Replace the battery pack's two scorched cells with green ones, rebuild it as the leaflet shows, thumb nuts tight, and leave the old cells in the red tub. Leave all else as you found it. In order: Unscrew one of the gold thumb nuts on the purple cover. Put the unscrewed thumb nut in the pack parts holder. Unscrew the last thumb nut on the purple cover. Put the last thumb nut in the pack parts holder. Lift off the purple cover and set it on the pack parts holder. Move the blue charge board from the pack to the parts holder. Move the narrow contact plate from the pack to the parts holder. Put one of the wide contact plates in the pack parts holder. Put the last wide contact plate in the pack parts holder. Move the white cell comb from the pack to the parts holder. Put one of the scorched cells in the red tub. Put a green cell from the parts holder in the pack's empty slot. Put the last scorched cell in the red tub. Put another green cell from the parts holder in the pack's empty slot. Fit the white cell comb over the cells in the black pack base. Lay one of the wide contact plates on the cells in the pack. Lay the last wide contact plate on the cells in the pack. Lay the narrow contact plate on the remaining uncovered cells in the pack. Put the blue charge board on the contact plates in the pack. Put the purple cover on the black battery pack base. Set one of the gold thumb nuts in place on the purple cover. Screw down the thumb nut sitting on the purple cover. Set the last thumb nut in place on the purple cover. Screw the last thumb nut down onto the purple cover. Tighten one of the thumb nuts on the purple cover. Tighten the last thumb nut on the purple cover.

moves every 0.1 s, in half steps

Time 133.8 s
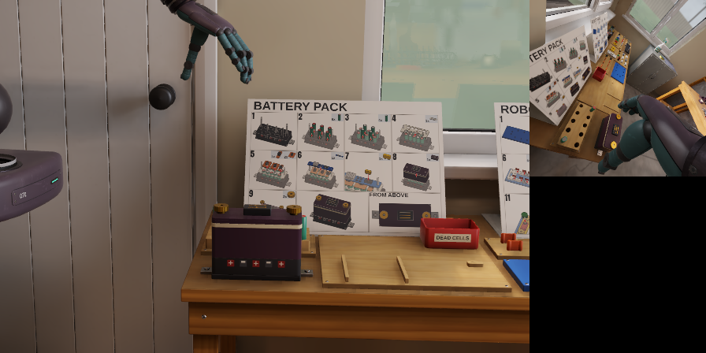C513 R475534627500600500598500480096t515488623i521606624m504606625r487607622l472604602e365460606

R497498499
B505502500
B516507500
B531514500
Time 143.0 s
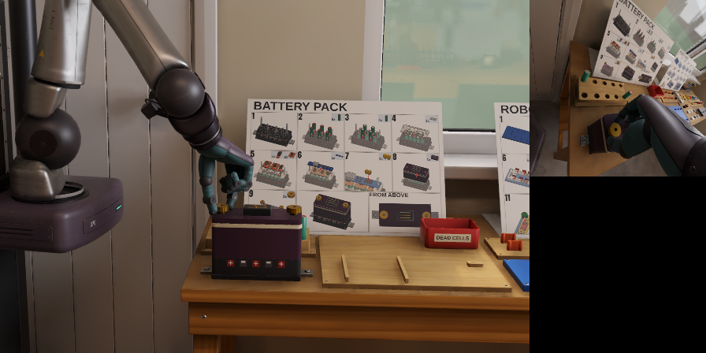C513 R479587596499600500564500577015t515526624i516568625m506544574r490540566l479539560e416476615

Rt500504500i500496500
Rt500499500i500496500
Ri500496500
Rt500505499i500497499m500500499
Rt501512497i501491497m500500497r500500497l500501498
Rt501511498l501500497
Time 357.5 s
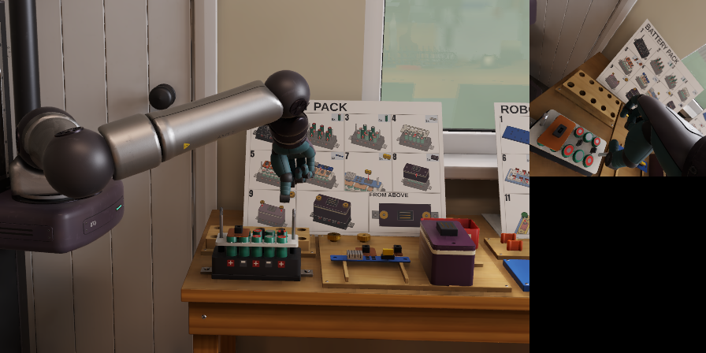C513 R510587605508600502506498600028t516517607i516577607m506544574r490541564l478539559e432556533

R608520547497500486500r500500502l501500501
R608536547497502486500r500499501
R605544546497502486500r500499501e577518546
R605548546497502486500e577524550
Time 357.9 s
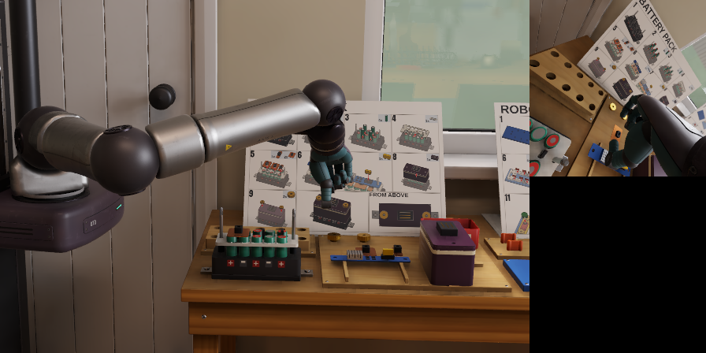C513 R529593613515599500507499600028t516517607i516577607m506544574r490540566l479539559e447556540

R602550545497500486500e574526553
R595556541498500488500e567528552
R581562533498500488500e554532546
R553564523
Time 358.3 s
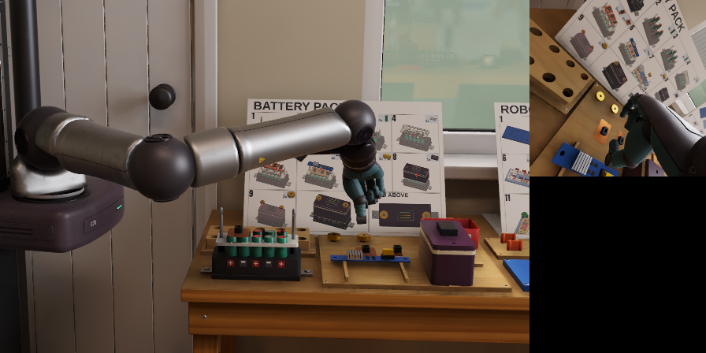C513 R544601619520598499506500600028t516517607i516577607m506544574r490540566l479539559e459561549

R528560513
R510538503
hold
hold
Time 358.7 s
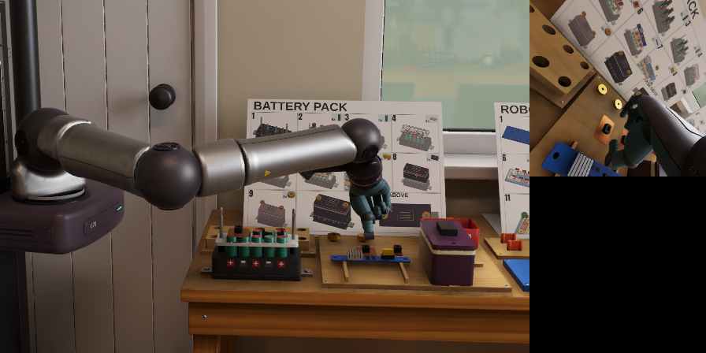C513 R548609621522597498507500600028t516517607i516577607m506544574r490540566l479539559e461565551

hold
R498500501
R498502501t500506499i500495500
R498516501
R498532501t500505500i500495500
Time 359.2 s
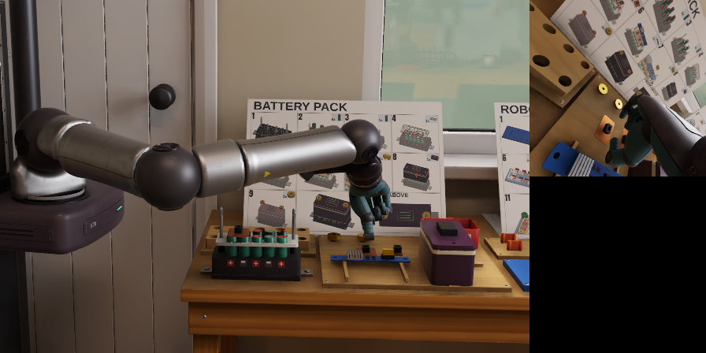C513 R548610621523597498507500600022t516521606i517573608m506544574r490540566l479539559e461565551

R498540501i500495500
R498536501e498526501
R498522501i500497500
Rt501503500
